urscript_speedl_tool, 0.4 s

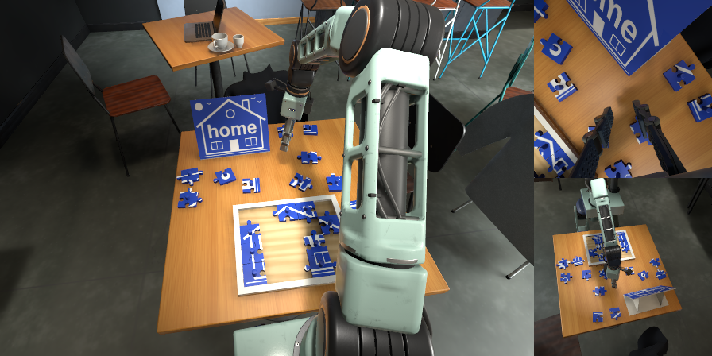R 63 569 653, -11 99 2, 25 0 97, 40. Base. Camera 663, 0 76 65, 100 0 0

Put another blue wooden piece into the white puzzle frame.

speedl(in_tool([0.040, 0.249, 0.026, -0.15, 0.52, 0.61]), a=5)
rq_move(181)
set_base([0.000, 0.000, 0.000])
